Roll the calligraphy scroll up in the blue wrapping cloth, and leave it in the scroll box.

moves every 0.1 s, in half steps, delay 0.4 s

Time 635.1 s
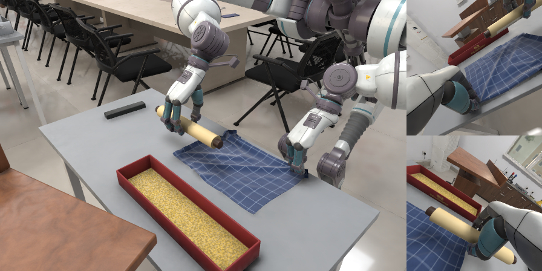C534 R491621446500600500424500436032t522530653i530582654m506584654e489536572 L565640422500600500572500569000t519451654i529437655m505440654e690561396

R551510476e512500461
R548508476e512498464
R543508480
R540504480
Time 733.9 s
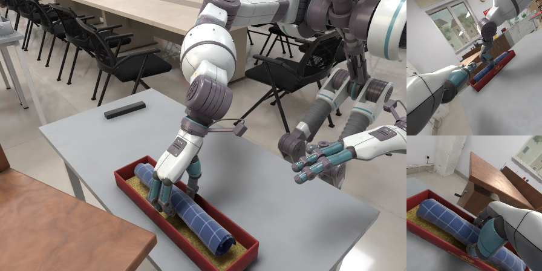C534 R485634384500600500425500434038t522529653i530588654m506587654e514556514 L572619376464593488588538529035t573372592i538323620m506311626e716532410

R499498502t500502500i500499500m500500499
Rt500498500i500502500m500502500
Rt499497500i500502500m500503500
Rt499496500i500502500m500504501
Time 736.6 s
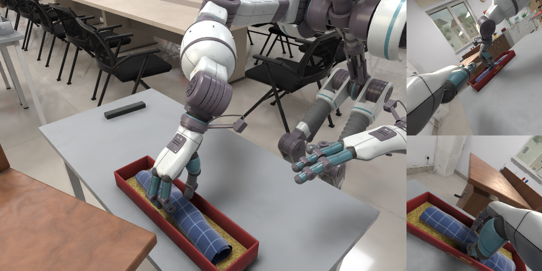C534 R485631383500600500425500434037t521530653i530587654m506588654e514555515 L572619376464593488588538529035t573372592i538323620m506311626e717532410

R500478500e503484500
R501478498e505482496
R503478500
R502480501
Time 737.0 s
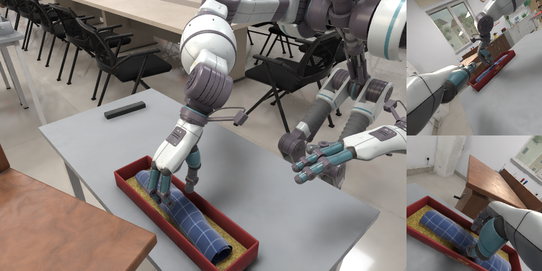C534 R485626383500600500425500434040t521528653i530588655m506588654e514552515 L572619376464593488588538529035t573372592i538323620m506311626e717532410

R500484500
R500490500
R500494500
hold
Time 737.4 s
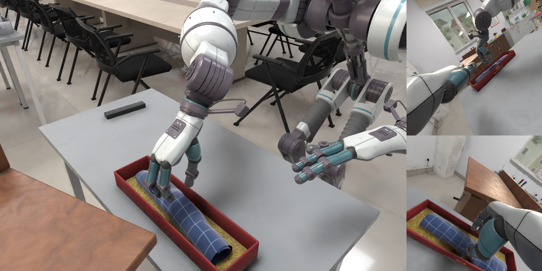C534 R485621383500600500425500434040t521528653i530588655m506588654e515549515 L572618376464593488588538529035t573372592i538323620m506311626e716532410

hold
R498490516499498502500i500501500
R495478534499496502500t500496500i500504500m500504500
R491468548498494503500t500492500i500508500m500508500
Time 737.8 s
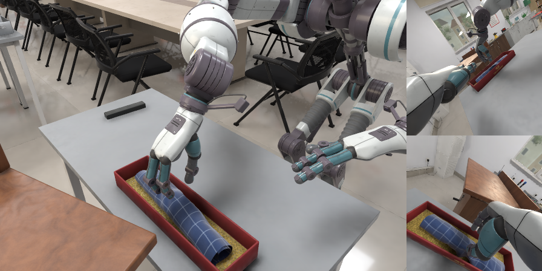C534 R485620383500600500425500434040t521528653i530588655m506588654e515549515 L572618376464593488588538529035t573372592i538323620m506311626e716532410

R492468557498494503500t500490500i500510500m500510500e463462562
R492472564497494500500t500489500i500510500m500510500e461462571
R492478570497492500500t500489500i500510500m500510500e461466578
R492484577499490502500t500489500i500511500m500511500e460472585
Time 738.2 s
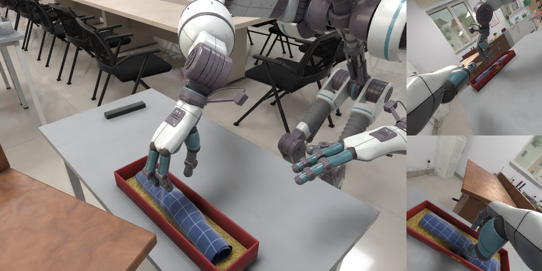C534 R484616389498600499427498432048t521524653i530592655m506592654e510544523 L572619376464593488588538529035t573372592i538323620m506311626e717532410

R491480584499490502500t500489500i500511499m500511500e461472591
R494482591497492500500t500489500i500511499m500511500e462476597
R499486594497492500500t500489500i500510500m500511500e465480602
R499490597499490502500t500489500i500508501m500511500e470484605
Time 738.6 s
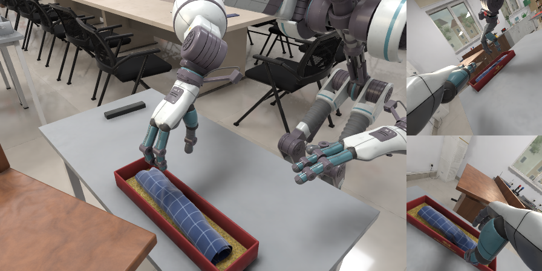C534 R483611404496600496431495428075t521510653i530606655m506606654e501536540 L572619376464593488588538529035t573372592i538323620m506311626e716532410

R498488599499490502500t500489499i500510500m500510500e473488608
R494488601497490500500t500490498m500510500e476492610 L500500500
R491490598497490500500i500506499e481498611
R489496594499490502500e486506605
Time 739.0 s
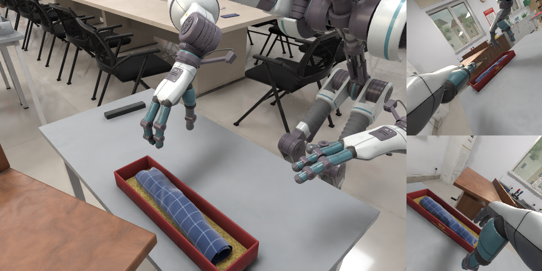C534 R482607421494600493435491424101t521498653i530619655m506619654e495532556 L572618376464593488588538529035t573372592i538323620m506311626e717532410

R491498588499490502500e484524603
R491498584497490500500e484542603
R491500581497492500500
R492502577499492502500
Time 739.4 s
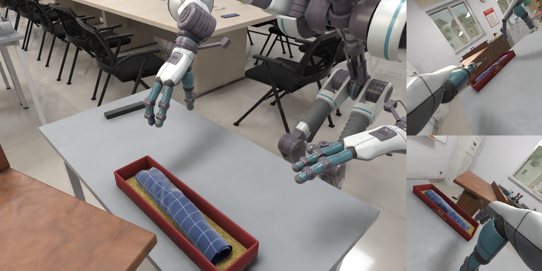C534 R480605445492599490442487420119t521486652i530629654m506630654e489531585 L572619376464593488588538529035t573372592i538323620m506311626e717533410

R492498567499492502500
R493500555497494500500
R493500545498496499500e507508553
R498500526500496500500
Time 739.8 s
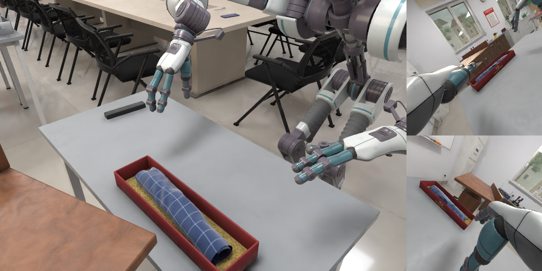C534 R478605460492599487447485417119t521486651i530628654m506630654e487537601 L572619376464593488588538529035t573372592i538323620m506311626e717533410

R500500507
R500502500
hold
hold
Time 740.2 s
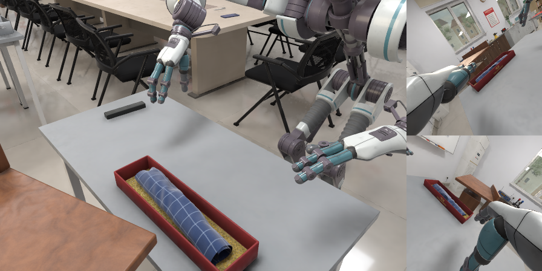C534 R477604472491598485451482414119t521486651i530628654m506630654e488540617 L572619376464593488588538529035t573372592i538323620m506311626e716532410

hold
hold
hold
hold
hold
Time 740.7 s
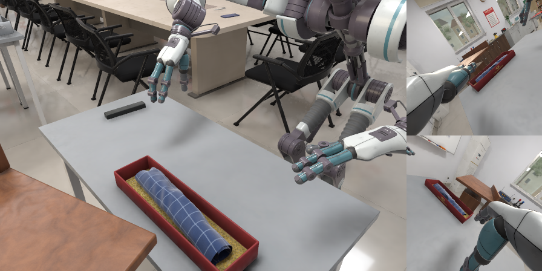C534 R477605472491599485451483414119t521486651i530628654m506630654e488540617 L572619376464593488588538529035t573372592i538323620m506311626e716532410

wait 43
Lt511507503i499506506m500503503
Lt527536522i496514515m499515514
Lt519572545i494532526m499533523
Lt480600555i494534524m499546523
Lt429600540i496531517m500535513
Lt432569516m500520506
Lt462536499m500511501
Lt485515496
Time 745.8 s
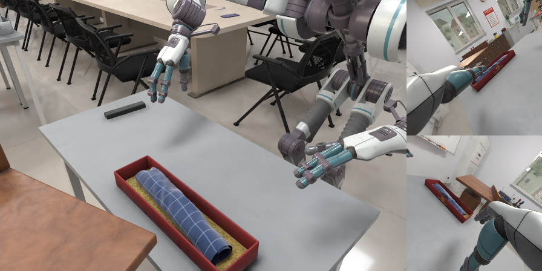C534 R477605472491599485451483414119t521486651i530628654m506630654e488540617 L572619376464593488588538529053t598407614i534339636m506328641e716532410

Lt493506498
hold
hold
hold
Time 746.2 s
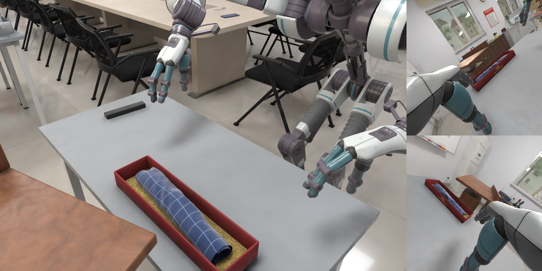C534 R477605472491599485451483414119t521486651i530628654m506630654e488540617 L572619376464593488588538529119t528510653i530370653m506368655e716532410

hold
hold
hold
hold
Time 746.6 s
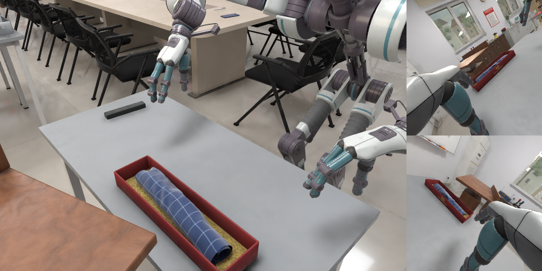C534 R477605472491599485451483414119t521486651i530628654m506630654e488540617 L572619376464593488588538529119t522514652i530370653m506369654e716532410

hold
hold
hold
hold
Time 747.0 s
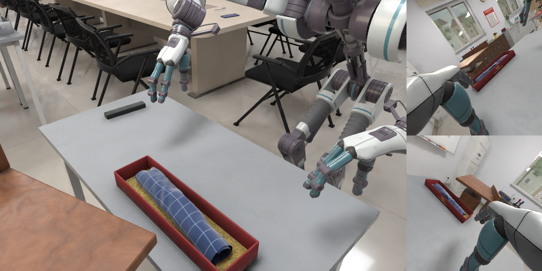C534 R477605472491599485451483414119t521486651i530628654m506630654e488540617 L572619376464593488588538529119t522514652i530370653m506369654e716532410

hold
hold
hold
hold
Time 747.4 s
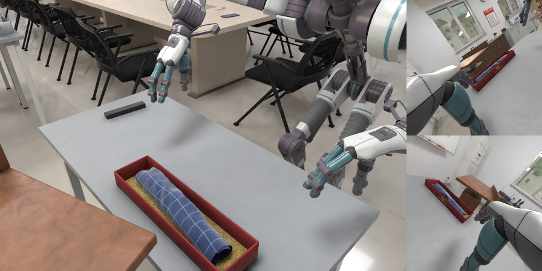C534 R477605472491599485451483414119t521486651i530628654m506630654e488540617 L572619376464593488588538529119t522514652i530370653m506369654e716532410

done
